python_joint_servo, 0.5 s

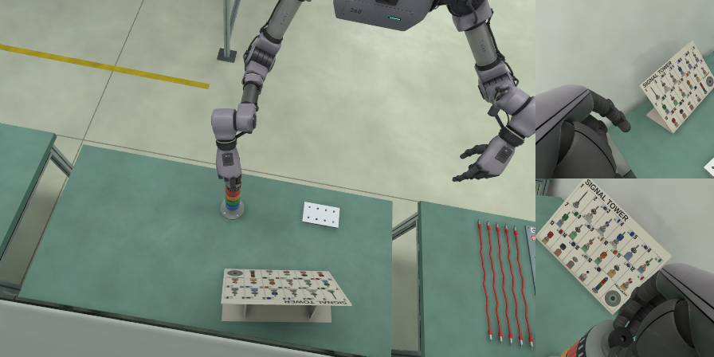R joints 13 19 94 31 -72 -19, 542 -348 324, -1 0 -100, 94 35 -1, 17, tips 14 31 124, 22 62 125, 5 64 124, -12 41 58, -27 38 54. L joints 17 45 126 61 -91 24, 480 324 554, -8 -24 -97, -97 23 3, 48, tips 15 -3 124, 24 -90 126, 5 -43 74, -11 -40 66, -27 -38 59. Torso joints 720. Base. Camera 1040 -267 1452, -42 3 -91, -15 98 10
right.servo_j([0.222, 0.332, 1.643, 0.548, -1.255, -0.334])
right.gripper.move(0.017)
right.move_thumb(0.014, 0.031, 0.124)
right.move_index(0.022, 0.062, 0.125)
right.move_middle(0.005, 0.064, 0.124)
right.move_ring(-0.012, 0.041, 0.058)
right.move_little(-0.027, 0.038, 0.054)
left.servo_j([0.297, 0.790, 2.193, 1.069, -1.590, 0.420])
left.gripper.move(0.048)
left.move_thumb(0.015, -0.003, 0.124)
left.move_index(0.024, -0.090, 0.126)
left.move_middle(0.005, -0.043, 0.074)
left.move_ring(-0.011, -0.040, 0.066)
left.move_little(-0.027, -0.038, 0.059)
torso.move(0.720)
base.move(0.000, 0.000, 0.000)

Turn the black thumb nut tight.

right.servo_j([0.243, 0.037, 1.556, -0.366, -1.296, 0.695])
right.gripper.move(0.003)
right.move_thumb(0.017, 0.043, 0.121)
right.move_index(0.021, 0.054, 0.123)
right.move_middle(0.005, 0.057, 0.122)
right.move_ring(-0.012, 0.043, 0.056)
right.move_little(-0.027, 0.039, 0.051)
left.move_index(0.024, -0.089, 0.126)
left.move_ring(-0.012, -0.040, 0.065)
